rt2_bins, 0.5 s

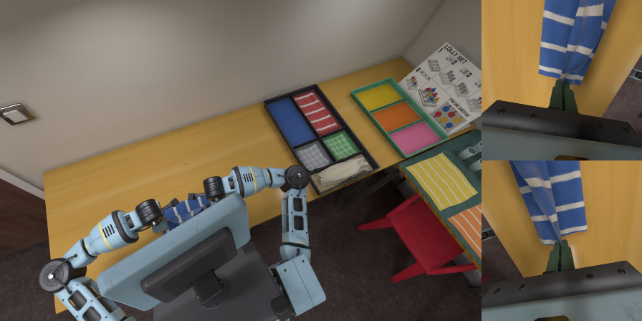R 470 -114 911, 14 0 -99, 99 0 14, 2. L 472 115 910, 13 0 -99, -99 0 -13, 2. Base. Camera 125 -42 1943, 41 -22 -89, -40 -92 4

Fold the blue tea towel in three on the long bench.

0 128 128 128 128 128 128 255 128 128 128 128 128 128 255 130 128 128
